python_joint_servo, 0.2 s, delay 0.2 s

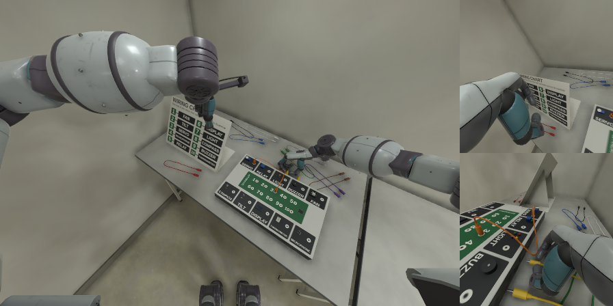R joints 72 56 -94 76 134 -52 -59, 591 -320 -1, -38 24 -89, 53 85 0, 3, tips 25 41 133, 27 75 135, 9 54 93. L joints 102 42 -85 130 57 -105 103, 564 83 388, 0 0 -100, -94 -34 0, 9, tips 24 -37 133, 26 -80 135, 8 -54 93. Torso joints 546. Base. Head 0 51. Camera 133 0 740, 63 0 -78, 0 -100 0
right.servo_j([1.250, 0.985, -1.637, 1.319, 2.342, -0.904, -1.035])
right.gripper.move(0.003)
right.move_thumb(0.025, 0.041, 0.133)
right.move_index(0.027, 0.075, 0.135)
right.move_middle(0.009, 0.054, 0.093)
left.servo_j([1.773, 0.725, -1.486, 2.277, 0.989, -1.824, 1.799])
left.gripper.move(0.009)
left.move_thumb(0.024, -0.037, 0.133)
left.move_index(0.026, -0.080, 0.135)
left.move_middle(0.008, -0.054, 0.093)
torso.move(0.546)
base.move(0.000, 0.000, 0.000)
head.move(0.000, 0.888)

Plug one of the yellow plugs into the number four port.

right.servo_j([1.244, 0.982, -1.635, 1.317, 2.346, -0.901, -1.041])
right.gripper.move(0.000)
right.move_thumb(0.024, 0.040, 0.133)
right.move_index(0.027, 0.071, 0.135)
left.servo_j([1.775, 0.724, -1.485, 2.276, 0.990, -1.825, 1.799])
left.gripper.move(0.010)
left.move_index(0.026, -0.079, 0.135)
left.move_middle(0.008, -0.055, 0.093)
head.move(-0.001, 0.885)
